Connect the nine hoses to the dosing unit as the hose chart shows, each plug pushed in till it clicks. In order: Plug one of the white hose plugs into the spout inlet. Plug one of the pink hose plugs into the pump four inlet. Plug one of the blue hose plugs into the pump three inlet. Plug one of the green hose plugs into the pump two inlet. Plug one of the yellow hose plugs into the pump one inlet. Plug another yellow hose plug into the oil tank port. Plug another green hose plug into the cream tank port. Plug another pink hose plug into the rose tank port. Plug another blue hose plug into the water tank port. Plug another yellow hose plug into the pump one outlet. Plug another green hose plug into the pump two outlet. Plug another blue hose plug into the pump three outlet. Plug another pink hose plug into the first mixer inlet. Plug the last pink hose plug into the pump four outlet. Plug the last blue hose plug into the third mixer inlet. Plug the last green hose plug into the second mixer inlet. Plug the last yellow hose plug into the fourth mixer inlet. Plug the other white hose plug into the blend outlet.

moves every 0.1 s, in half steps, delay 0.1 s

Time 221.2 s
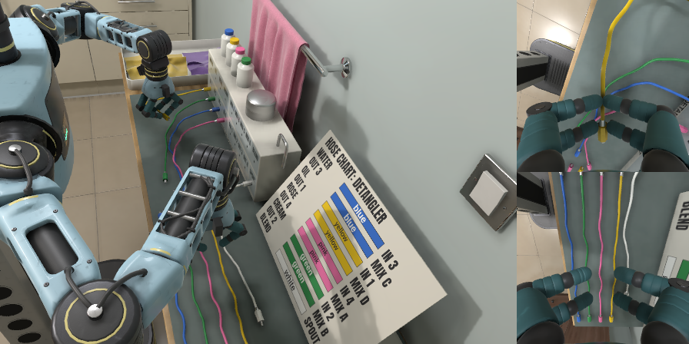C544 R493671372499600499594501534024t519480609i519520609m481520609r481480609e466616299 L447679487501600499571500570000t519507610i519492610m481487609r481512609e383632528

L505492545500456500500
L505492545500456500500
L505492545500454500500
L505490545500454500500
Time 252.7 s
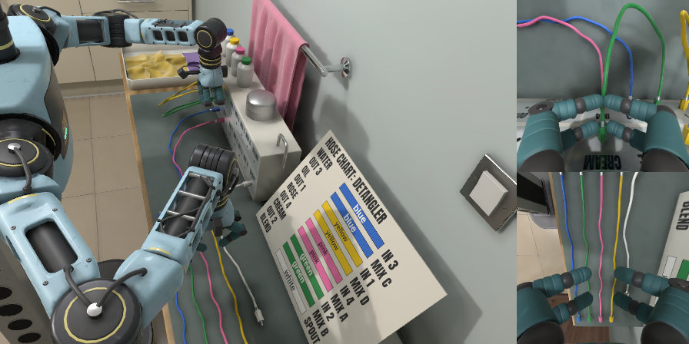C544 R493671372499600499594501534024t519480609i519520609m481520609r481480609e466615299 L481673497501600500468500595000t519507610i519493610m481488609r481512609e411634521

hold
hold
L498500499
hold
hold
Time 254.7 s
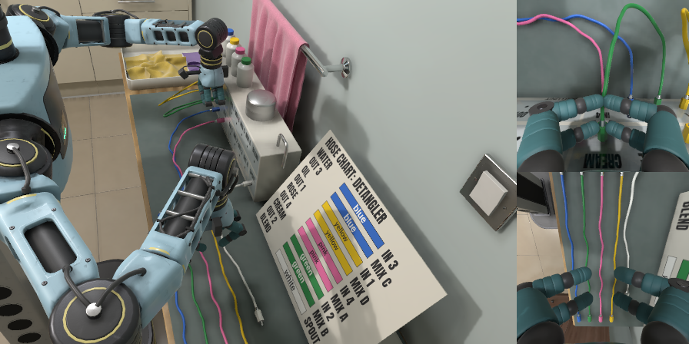C544 R493671372499600499594501534024t519480609i519520609m481520609r481480609e466615299 L482673497501600500468500595000t519507609i519494610m481488608r481511608e411634521

hold
L507500503t500492494i500512490m500510493r500491493
L507500503t500494496i500509493m500506496r500495497
Lt500496497i500506496m500503498r500498499
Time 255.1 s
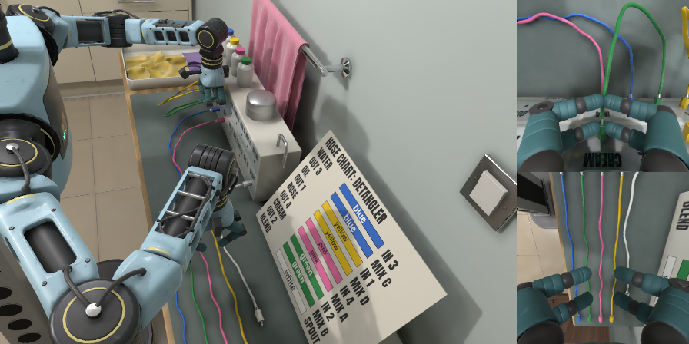C544 R493671372499600499594501534024t519480609i519520609m481520609r481480609e466615299 L482673497501600500468500595000t519507609i519494610m481489608r481510607e411634521

L507500503t500497498i500505497m500502500r500499500
Lm500502499
L506500505
Li500506496r500498499
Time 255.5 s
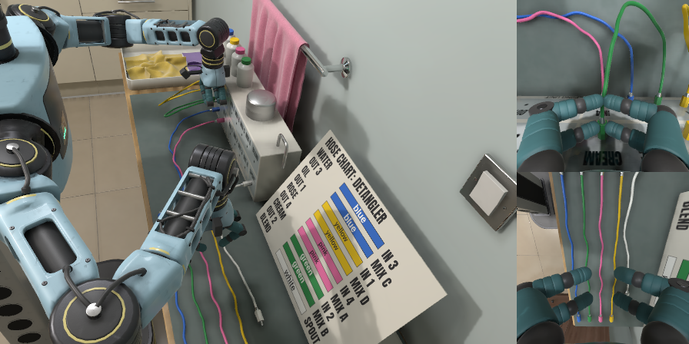C544 R493671372499600499594501534024t519480609i519520609m481520609r481480609e466615299 L483673498501600500468500595000t519507610i519493610m481489608r481510607e412633520

L507500503
L507500503
hold
hold
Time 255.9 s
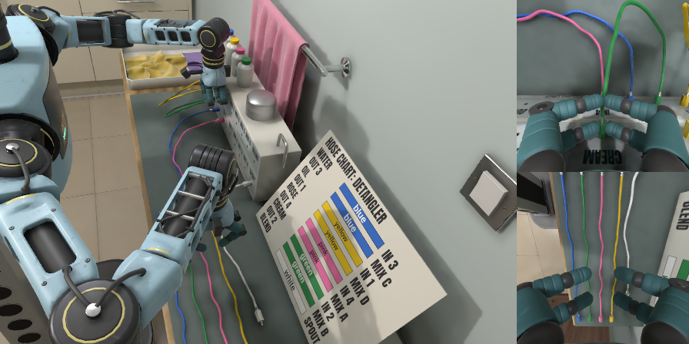C544 R493671372499600499594501534024t519480609i519520609m481520609r481480609e466615299 L483673498501600500468500595000t519507610i519493610m481489607r481510607e412633520

L507502503
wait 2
L501500503
L497500501
L494502499
L492502498
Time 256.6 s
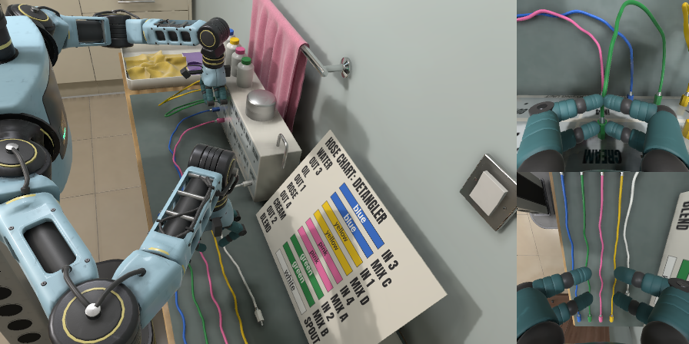C544 R493671372499600499594501534024t519480609i519520609m481520609r481480609e466615299 L483673498502600500468500595000t519507610i519493610m481489607r481510607e412633520

L492502498
hold
hold
hold
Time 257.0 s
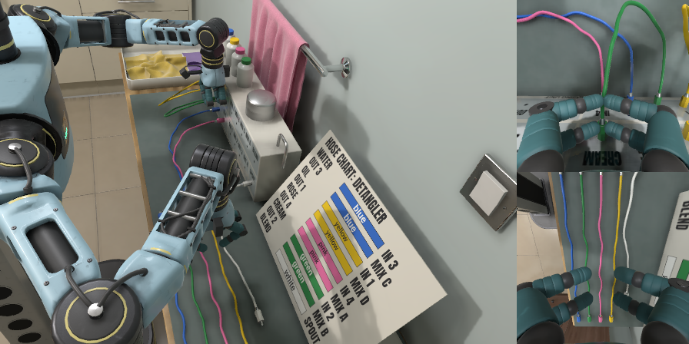C544 R493671372499600499594501534024t519480609i519520609m481520609r481480609e466615299 L483673498501600500468500595000t519507610i519493610m481489607r481510607e411633521

hold
L495502497
L493502497
hold
Lt500496497
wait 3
Lt500498498i500504496m500501500r500499500
L496502500t500504499i500497498m500497501r500504501
Lt500510499i500490499m500493502r500508502
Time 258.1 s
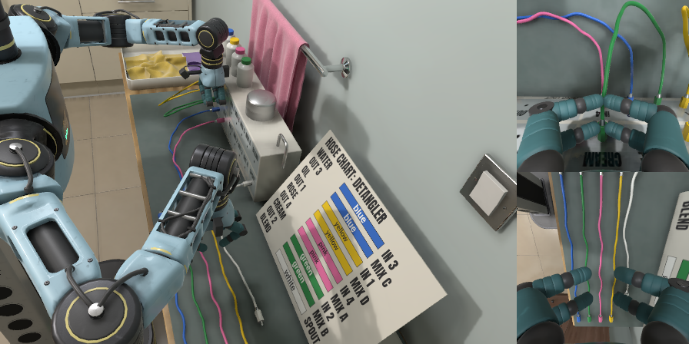C544 R493671372499600499594501534024t519480609i519520609m481520609r481480609e466615299 L483673498501600500468500595000t519507610i519493610m481489607r481510607e411634521

Lt500511499i500488499m500492502r500509502
L498500499m500492501
Lt500504500m500496501
hold
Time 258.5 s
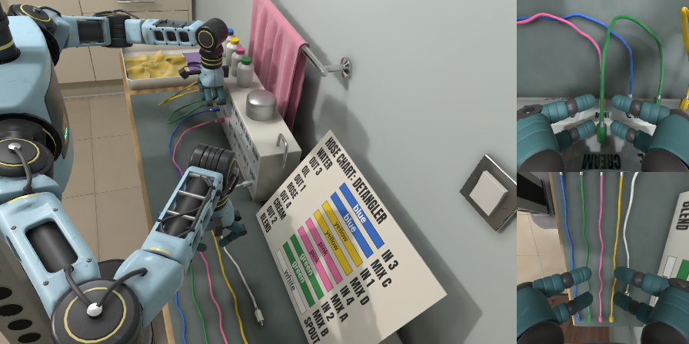C544 R493671372499600499594501534024t519480609i519520609m481520609r481480609e466615299 L482673498501600500468500595019t519518609i519483609m481482609r481518609e411634521

hold
hold
hold
hold
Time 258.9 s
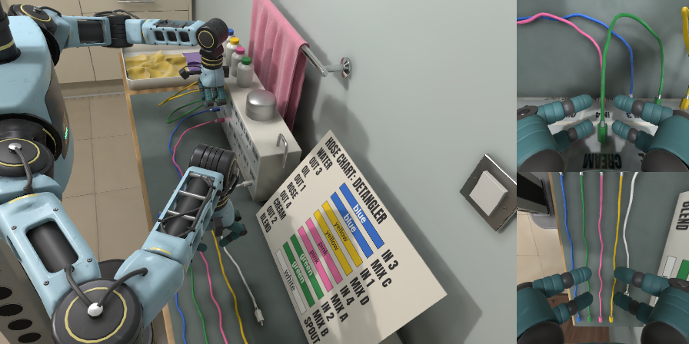C544 R493671372499600499594501534024t519480609i519520609m481520609r481480609e466615299 L482673497501600500468500595023t519519609i519480609m481480609r481519609e411634521

L497488501
L496478500
L494470499
L493468497e502482505
L490474493
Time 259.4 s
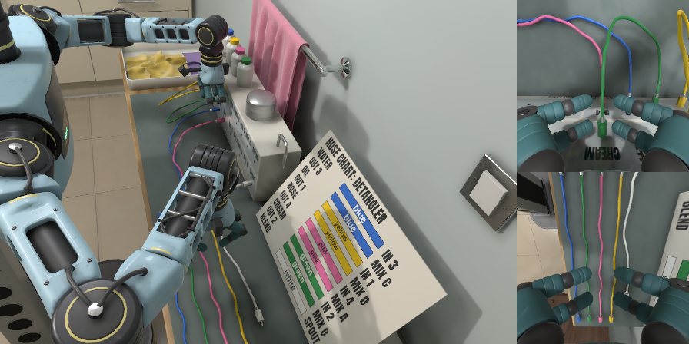C544 R493671372499600499594501534024t519480609i519520609m481520609r481480609e466615299 L482671497501600500468500595023t519519609i519480609m481480609r481519609e411633521

L488480488500502500500e498478508
L486484473500508500500e502478505
L486486456500514500500e507476503
L485488433499522502500
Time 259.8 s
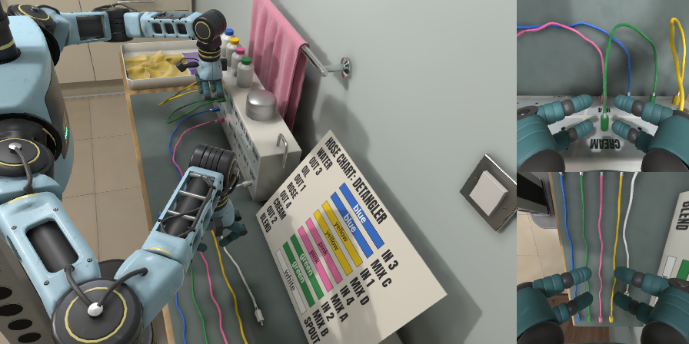C544 R493671372499600499594501534024t519480609i519520609m481520609r481480609e466615299 L481667495501600500469500595023t519519609i519480609m481480609r481519609e411629522

L486492418499528502500e527486491
L490498413499532502500e533486487
L493502412500534500500
L496512412499536502500
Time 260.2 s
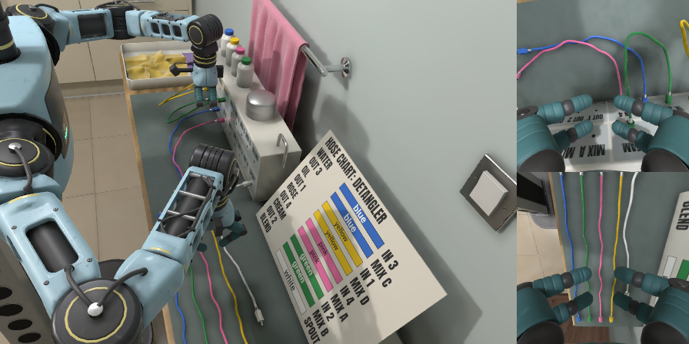C544 R493671372499600499594501534024t519480609i519520609m481520609r481480609e466615299 L479665483501600500484500599023t519519609i519480609m481480609r481519609e415626521

L498520411499540502500
L501526410497542501500
L502532408497544501500
L502536408499546502500
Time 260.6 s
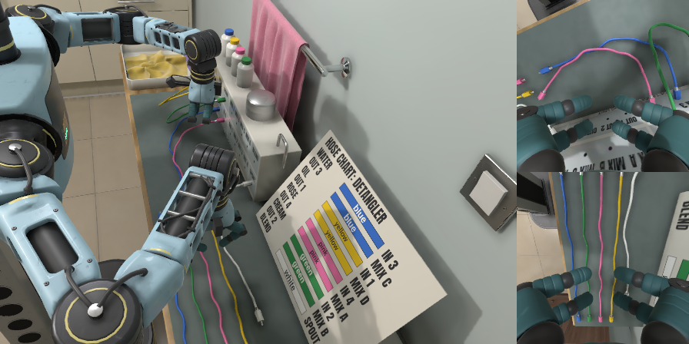C544 R493671372499600499594501534024t519480609i519520609m481520609r481480609e466616299 L479668468500600500507500600023t519519609i519480609m481480609r481519609e422628516

L503540410500546500500
L505542416500544500500
L505542420498540499500
L507542430498536499500
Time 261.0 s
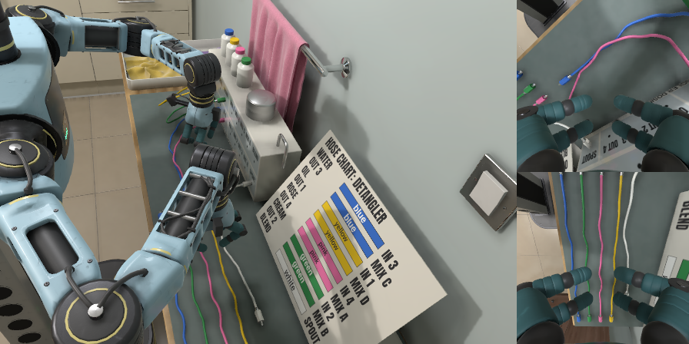C544 R493671372499600499594501534024t519480609i519520609m481520609r481480609e466616299 L480675452499600501533500594023t519519609i519480609m481480609r481519609e430631508

L506538436498532499500
L508536446500528500500
L507534452500524500500
L507532457499520497500
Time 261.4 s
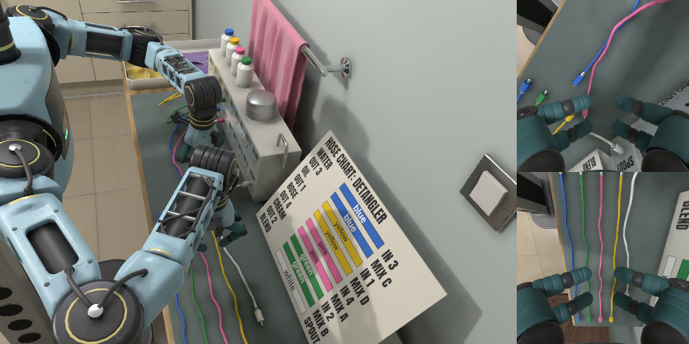C544 R493671372499600499594501534024t519480609i519520609m481520609r481480609e466616299 L481682440498600501551500586023t519519609i519480609m481480609r481519609e435634500

L507532463499516497500
L504530469499514497500
L504528473498510499500
L502524477498510499500
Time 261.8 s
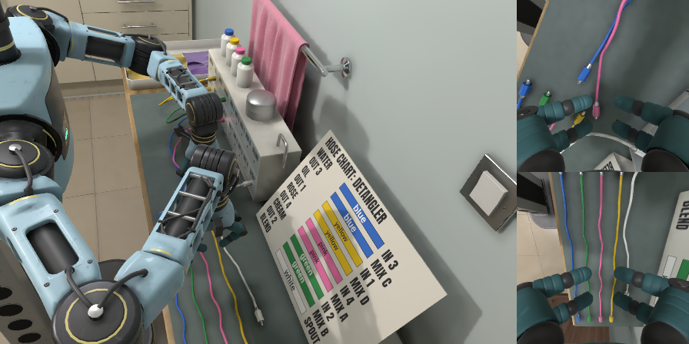C544 R493671372499600499594501534024t519480609i519520609m481520609r481480609e466616299 L483688433499600501560500580023t519519609i519480609m481480609r481519609e438636494

L503520479498508499500
L500512487
hold
L498502499
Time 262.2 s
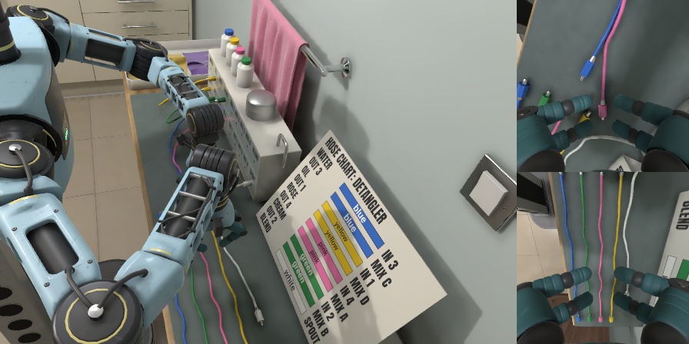C544 R493671372499600499594501534024t519480609i519520609m481520609r481480609e466616299 L484692430499600500564501576023t519519609i519480609m481480609r481519609e439637491

hold
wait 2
L497500501
L496506503e502494501
L496510505
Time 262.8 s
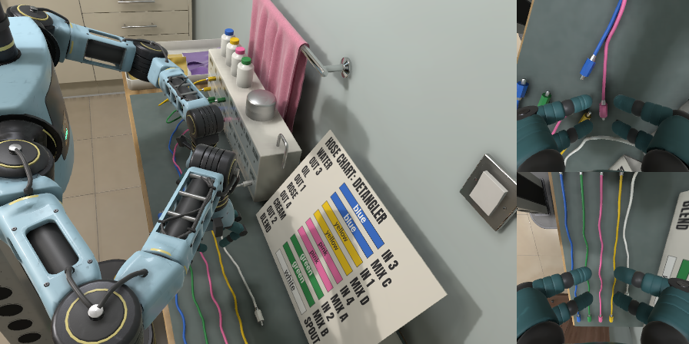C544 R493671372499600499594501534024t519480609i519520609m481520609r481480609e466616299 L484692429499600500565501576023t519519609i519480609m481480609r481519609e439637490

L497512507
L495512506
L495512506
L496512505503500499500
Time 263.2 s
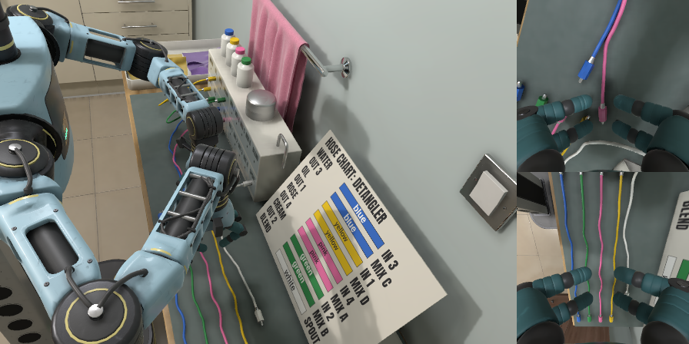C544 R493671372499600499594501534024t519480609i519520609m481520609r481480609e466615299 L484694430499600500565501576023t519519609i519480609m481480609r481519609e439637491

L496512505
L496512503
L495512502
L496512503
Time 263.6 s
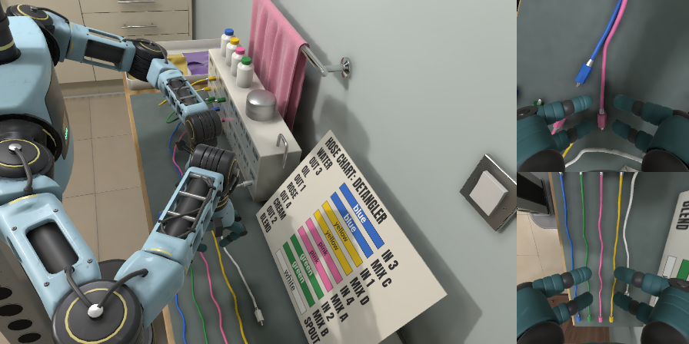C544 R493671372499600499594501534024t519480609i519520609m481520609r481480609e466615299 L483696431499600501565499576023t519519609i519480609m481480609r481519609e438638491

L496512503
L497512501
L497512501
L497512501
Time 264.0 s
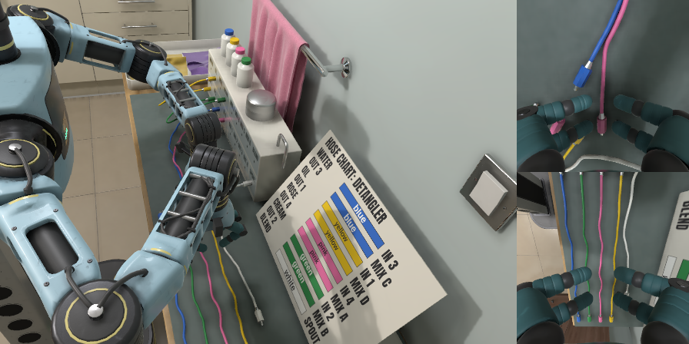C544 R493671372499600499594501534024t519480609i519520609m481520609r481480609e466615299 L483699431499600501564499576023t519519609i519480609m481480609r481519609e438639491

L499510502
L499508502
L499506502
L499506502
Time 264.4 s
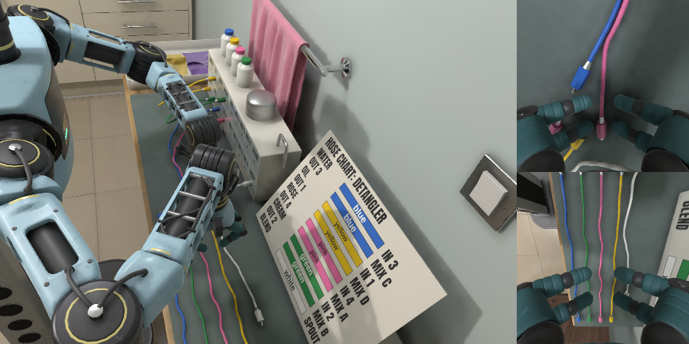C544 R493671372499600499594501534024t519480609i519520609m481520609r481480609e466615299 L483701431499600501565499576023t519519609i519480609m481480609r481519609e438640491

L497504501
L497504501
L497504501
L497504501
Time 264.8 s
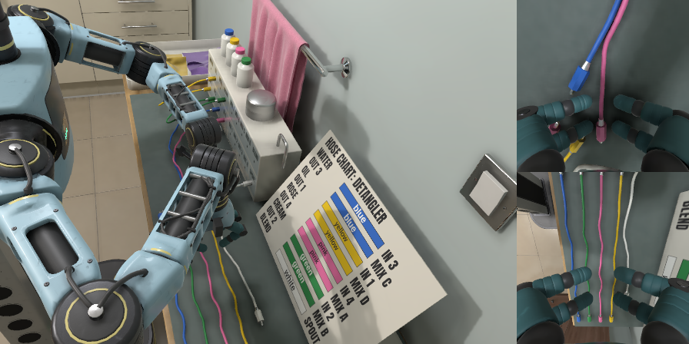C544 R493671372499600499594501534024t519480609i519520609m481520609r481480609e466615299 L483702431499600501565499576023t519519609i519480609m481480609r481519609e438640491

L497504501
hold
L499498502
hold
hold
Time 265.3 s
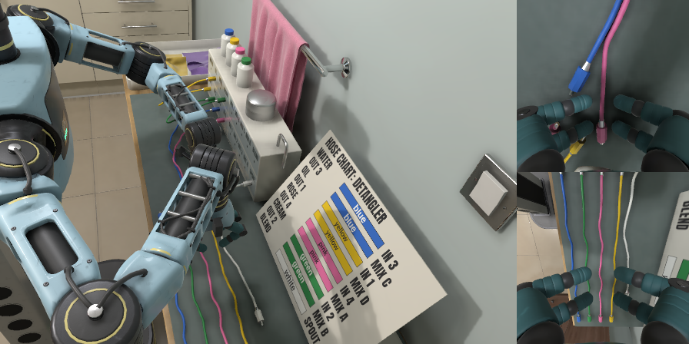C544 R493671372499600499594501534024t519480609i519520609m481520609r481480609e466615299 L483702431499600501565500576023t519519609i519480609m481480609r481519609e437640491

L497500501
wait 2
Lt500495500i500505500m500505500r500495500
hold
Lt500495500i500505500r500495500
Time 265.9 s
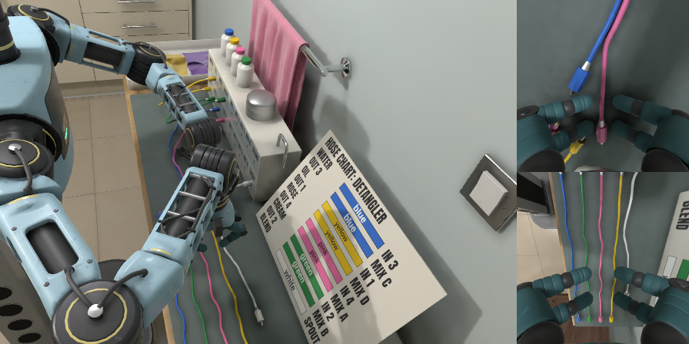C544 R493671372499600499594501534024t519480609i519520609m481520609r481480609e466615299 L483702431499600501565500576019t519517609i519482609m481482609r481517609e437640491

Lt500495500i500505500m500505500r500495500
Lt500495500i500505500m500505500r500495500
Lt500495500i500505500r500495500
Lt500495500i500505500m500499500r500501500
